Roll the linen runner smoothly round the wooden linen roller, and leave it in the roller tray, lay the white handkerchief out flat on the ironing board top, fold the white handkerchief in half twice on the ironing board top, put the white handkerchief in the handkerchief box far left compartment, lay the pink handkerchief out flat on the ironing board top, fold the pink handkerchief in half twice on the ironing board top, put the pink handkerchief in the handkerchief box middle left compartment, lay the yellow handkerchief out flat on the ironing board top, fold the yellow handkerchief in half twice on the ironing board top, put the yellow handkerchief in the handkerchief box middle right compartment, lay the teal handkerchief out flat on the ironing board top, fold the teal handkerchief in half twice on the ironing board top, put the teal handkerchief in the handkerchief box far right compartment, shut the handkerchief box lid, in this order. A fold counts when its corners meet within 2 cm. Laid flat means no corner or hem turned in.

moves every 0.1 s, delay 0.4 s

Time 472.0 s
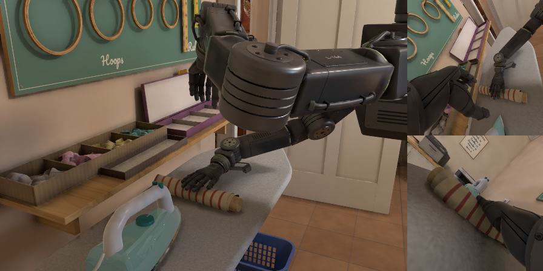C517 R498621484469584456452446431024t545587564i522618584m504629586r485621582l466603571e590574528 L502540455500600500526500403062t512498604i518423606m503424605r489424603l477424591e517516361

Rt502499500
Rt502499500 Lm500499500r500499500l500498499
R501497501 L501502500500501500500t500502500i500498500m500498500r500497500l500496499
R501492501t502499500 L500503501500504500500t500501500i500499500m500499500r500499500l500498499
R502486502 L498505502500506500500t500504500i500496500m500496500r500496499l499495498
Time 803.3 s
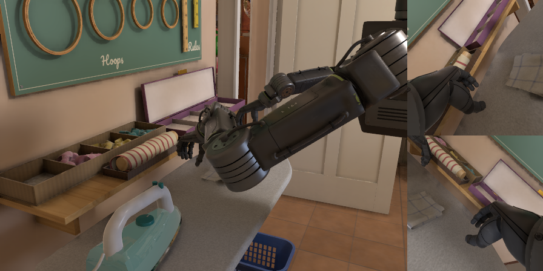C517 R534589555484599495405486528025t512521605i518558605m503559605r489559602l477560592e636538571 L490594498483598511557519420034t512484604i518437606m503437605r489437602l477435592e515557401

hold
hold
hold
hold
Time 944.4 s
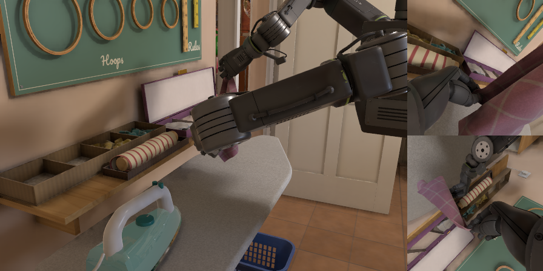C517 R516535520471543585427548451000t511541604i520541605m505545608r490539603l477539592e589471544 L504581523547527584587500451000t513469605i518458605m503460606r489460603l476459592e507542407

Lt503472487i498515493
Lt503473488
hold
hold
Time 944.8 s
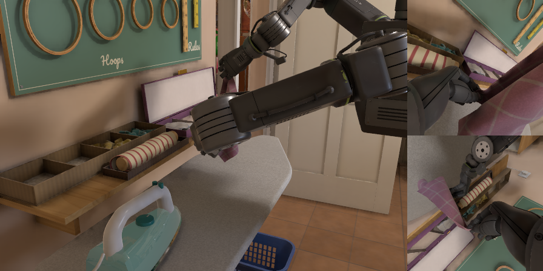C517 R516535520471543585427548451000t511541604i520541605m505545608r489539603l477539592e589471544 L504581523547527584587500451000t512467606i518458605m503460606r489462603l476460592e507542407

hold
hold
hold
hold
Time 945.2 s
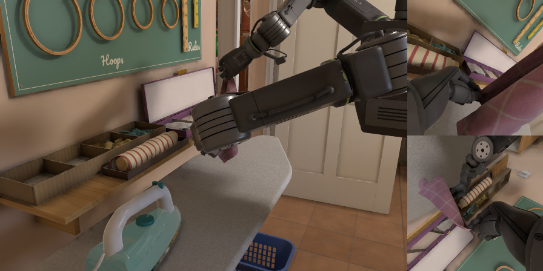C517 R516535520471543585427548451000t511541604i520541605m505545608r490539603l477539592e589471544 L504581523547527584587500451000t513465605i519459605m503461606r489462603l476460592e507542407

hold
hold
hold
hold
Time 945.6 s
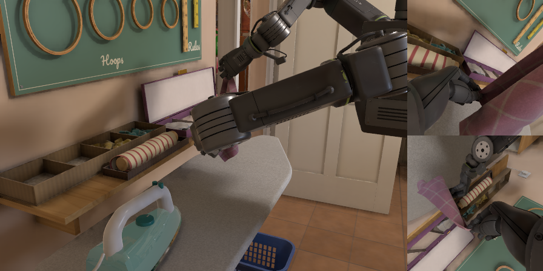C517 R516535520471543585427548451000t511541604i520541605m505545608r490539603l477539592e589471544 L504581523547527584587500451000t513465605i519459605m503461606r489462603l476460592e507542407

hold
hold
hold
hold
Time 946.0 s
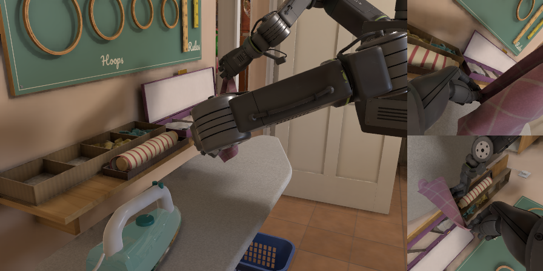C517 R516535520471543585427548451000t511541604i520541605m505545608r489539603l477539592e589471544 L504581523547527584587500451000t513465605i519459605m503461606r489462603l476460592e507542407

hold
hold
hold
hold
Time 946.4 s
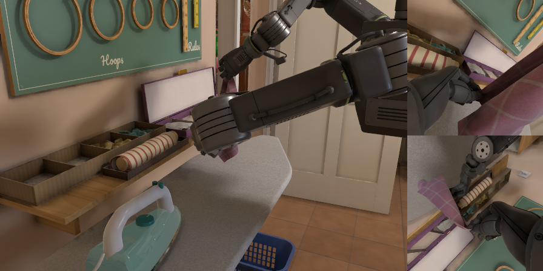C517 R516535520471543585427548451000t511541604i520541605m505545608r489539603l477539592e589471544 L504581523547527584587500451000t513465605i519459605m503461606r489462603l476460592e507542407

hold
hold
hold
hold
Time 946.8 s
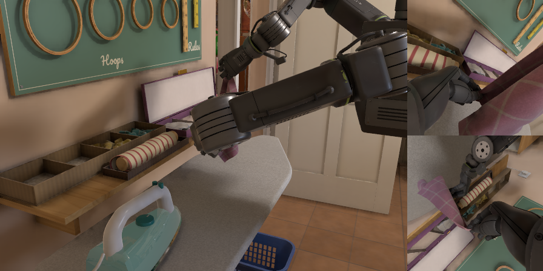C517 R516535520471543585427548451000t511541604i520541605m505545608r490539603l477539592e589471544 L504581523547527584587500451000t513465605i519459605m503461606r489462603l476460592e507542407

hold
hold
hold
hold
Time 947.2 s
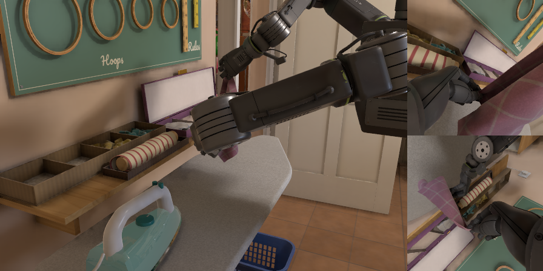C517 R516535520471543585427548451000t511541604i520541605m505545608r490539603l477539592e589471544 L504581523547527584587500451000t513465605i519459605m503461606r489462603l476460592e507542407

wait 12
R504500499496499499500 L497495496497505503500
R506500497493498498500 L493490493493510506500
R508500495489497498500 L490485491490514508500
R508500494488497498500 L488483490489515510500i497514494
R509500493487497497500 L486484489489516510500
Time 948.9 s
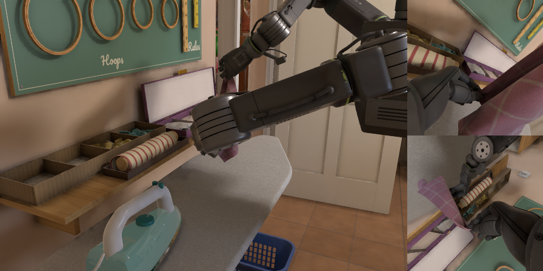C517 R516535520471543585427548451000t511541604i520541605m505545608r489539603l477539592e589471544 L504581523547527584587500451000t513465605i519459605m503461606r489462603l476460592e507542407

R509501492487498497500 L485485488489516510500
R509501490487498497500 L486485486489516510500
R509502490487498497500 L487484486489516510500
R509501488487497497500i496486493 L489482486489517510500
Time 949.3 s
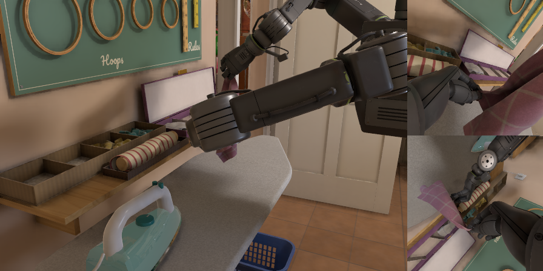C517 R518535518470551580429545445000t511541604i520541605m505545608r489539603l477539592e592472548 L502578521555537575581501441000t513464605i519458605m503461606r489462603l476460592e507541404

R509501488486497497500 L490482486489516510500
R509502486486500499500 L491482486491515511500
R509503484486503500500 L491483486493513514500
R509506481486505501500e500504503 L492483485495511515500
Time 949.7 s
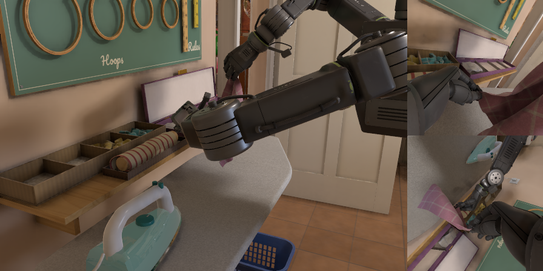C517 R520536515470563572432539438000t511541604i520541605m505545608r490539603l477539592e595474551 L498574517561551560569502428000t513464605i519458605m503461606r489462603l476460592e507543402

R509507478485507501500e498504501 L494484484496510516500
R508509476485507501500e495504500 L495484484497510516500
R508510473485507501500 L495484485497510517500
R507511472485507501500 L494485485497510517500
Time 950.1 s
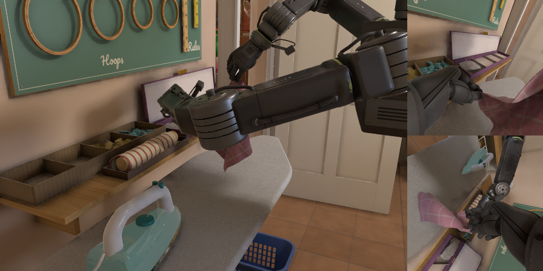C517 R523536511471573562434531432000t511541604i519541605m505545608r490539603l477539592e597476554 L495569512563564544557501418000t513464605i519458605m503461605r489462603l476460592e506538403

R507512470485507501500 L494486485496510517500
R507513469485507501500 L494487485496510516500
R507513470485507501500 L495488484496510516500
R507513471485507501500 L496489485497510516500
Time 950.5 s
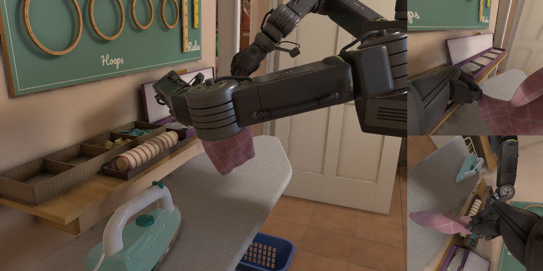C517 R525539504474581552428520433000t511541604i519541605m505545608r489539603l477539592e596477554 L492564507555576535547507412000t513464605i519458605m503462605r489462603l476460592e504533401

R506513471485507502500 L497490485497510516500
R505514473486507503500 L496492485498509515500
R504514474486508505500 L496494485499509514500
R502514475487508506500 L496497485500509512500
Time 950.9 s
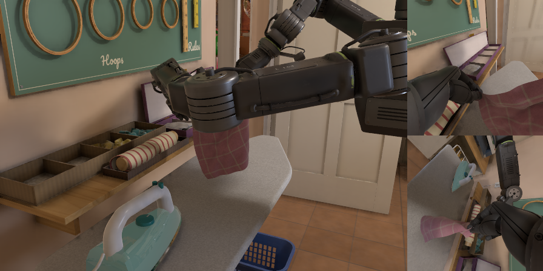C517 R527543495477588541423509437000t511541604i519540605m505545608r490539603l477539592e592480554 L490560502544586527536511407000t513464605i519458605m503462605r489462603l476460592e504529399

R501514474487508507500 L496498484501509511500
R500515474487508507500e480522493 L496499485502509511500
R499515474488508507500 L496499485502509510500
R498516474488508507500 L495499485501509510500
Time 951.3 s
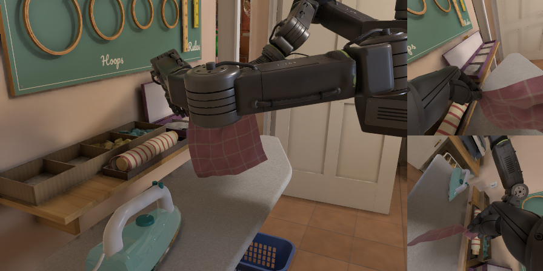C517 R528547486477593529418498442000t511541604i519540605m505545608r490539603l477539592e587485553 L488557498532592521525514404000t513464605i519458605m503462605r489462603l476460592e504526396

R497517473488508507500 L495499485501509510500
R496517473487508507500 L495500485501509511500
R496516474488508506500 L495500486502508510500
R498511480491506505500 L497500489501506508500
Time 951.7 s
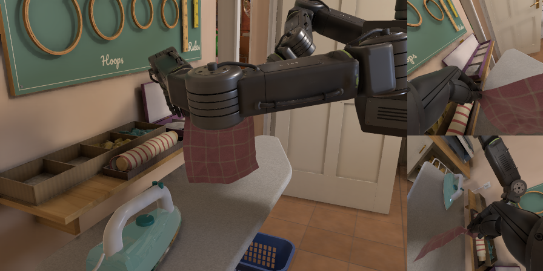C517 R528551478473594518414485451000t511541604i519540605m505545608r490539603l477539592e581491551 L486557493523595520514518403000t512464605i519458605m503461605r489462603l476460592e504526393

hold
hold
R501501498
hold
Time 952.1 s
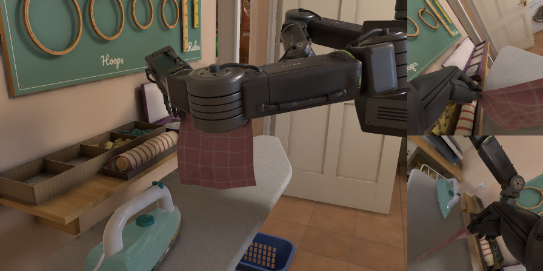C517 R526556468467594508412472462000t511541604i519540605m505545608r490539603l477539592e573503546 L484557488513597520502520402000t512464605i519458605m503461606r489462603l476460592e505526389

hold
R501501500
hold
hold
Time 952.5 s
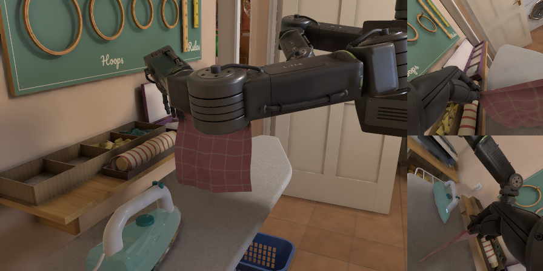C517 R526557466465594506412469465000t511541604i519540605m505545608r490539603l477539592e572504545 L483557487511597520499520402000t512464605i519458605m503461606r489462603l476460592e505526388

hold
hold
hold
hold
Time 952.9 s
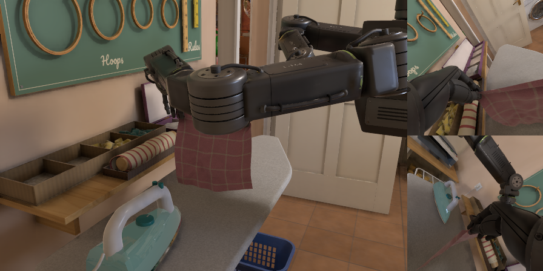C517 R525557466465594506412469465000t511541604i519540605m505545608r490539603l477539592e572504545 L483557487511597520499520402000t512464605i519458605m503461606r489462603l476460592e505526388

hold
hold
R501502500 L501502500
R501509500500501499500 L501508501
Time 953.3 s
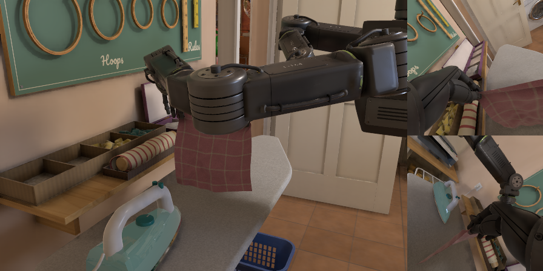C517 R525557466465594506412469465000t511541604i519540605m505545608r490539603l477539592e572504545 L483557487511597520499520402000t512464605i519458605m503461606r489462603l476460592e505526388

R501516501499503499500e496508497 L501515501499500501500e499501502
R501521502499504498500 L502520502498500501500
R502522503500504498500 L502522502497501502500
R504522505500504498500 L503522504497501502500
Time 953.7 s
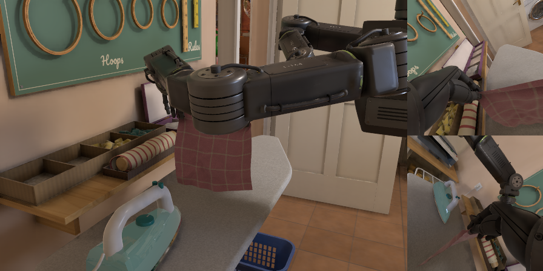C517 R525557466465594506412469465000t511541604i519540605m505545608r490539603l477539592e572504545 L483557487511597520499520402000t512464605i519458605m503461606r489462603l476460592e505526388

R506521508500505498500 L505521508496501502500
R508520512500505497500 L507520513496501502500
R509518516500505497500 L509518517496502502500
R510517519500505497500 L511517520496502502500
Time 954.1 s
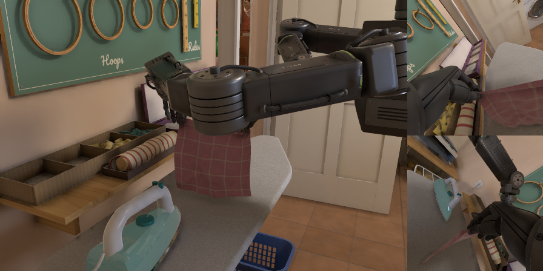C517 R525562467467594506410471468000t511541604i519541605m505545608r490539603l477539592e571507544 L483562487510598518499519402000t512464605i519458605m503461606r489462603l476460592e505527389

R510517520500505497500e510507513 L513517521496502502500
R511517520500505497500e510507511 L513517521496501502500
R511518520500505497500e510507512 L512517520496501502500
R511518519500505498500e510509512 L511517520497501502500
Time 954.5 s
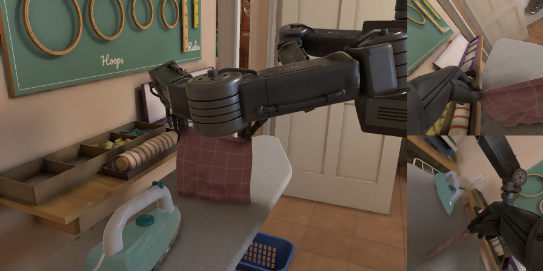C517 R527569471470595508407473473000t511541604i519541605m505545608r490539603l477539592e572512546 L485568491508599514497514401000t512464605i519458605m503461606r489462603l476460592e504529394

R512518519500504498500e512509512 L511518520497501502500e501504515
R511519520500504498500 L511519520497501502500e500505522
R510520520500504498500 L511518520497501501500e501504523
R510520520500504498500 L511519520497501501500
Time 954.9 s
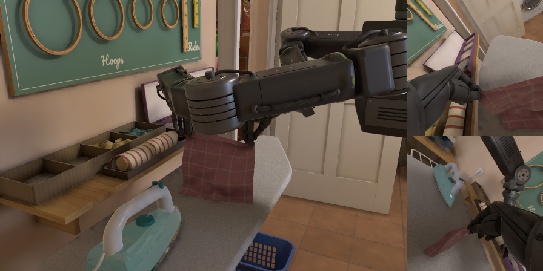C517 R530574476473596509406476477000t511541604i519541605m505545608r490539603l477539592e575514549 L488573497507599510495510401000t512464605i519458605m503461606r489462603l476460592e504530399

R510521519500504498500 L511519520497501501500
R511520519500504498500 L512519520497501502500
R511519519500504497500 L513519521497501502500
R511518519500504497500 L512519521497501502500
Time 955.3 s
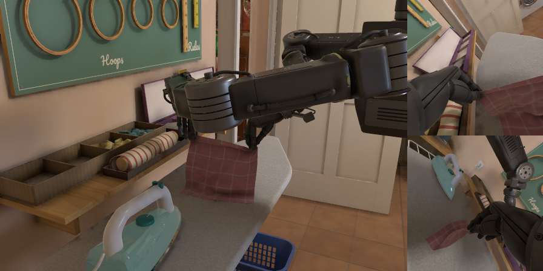C517 R533579482476596510404478481000t511541604i519541605m505545608r490539603l477539592e578517553 L491578503506600506494507400000t512464605i519458605m503461606r489462603l476460592e504531406

R511519519500504498500 L512519521497501502500
R511519519501504498500 L511520520497501502500
R512519520500504498500e515506510 L512520520497501502500
R512519519500504498500 L512519520497501501500
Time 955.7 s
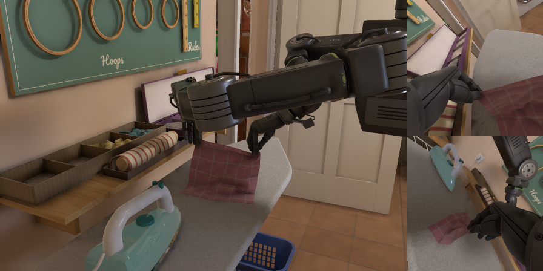C517 R536585488478597511403480485000t511541604i519541605m505545608r490539603l477539592e583520557 L494584509505600503493503400000t512464605i519458605m503461606r489462603l476460592e505533413

R512520519500504498500 L512518521497501501500
R512520520500504498500 L512518521497501502500
R512519521500504498500 L512519520497501502500
R513519520500504497500 L512520520497501502500e511504528
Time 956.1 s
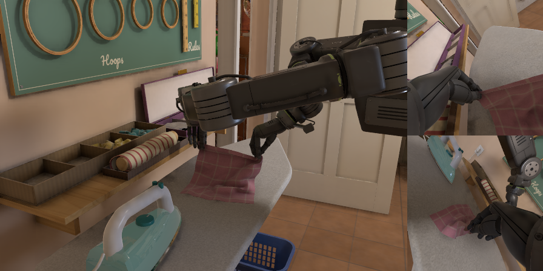C517 R539591494481597512402482489000t511541604i519541605m505545608r490539603l477539592e587523560 L497590515503600499492500400000t512464605i519458605m503461606r489462603l476460592e507536421

R513520519500504497500 L512520520497501502500
R512521519500504498500 L512520521497501502500
R511522520500504498500 L512520521497501502500
R511522520500504498500e523515508 L512519521497501502500
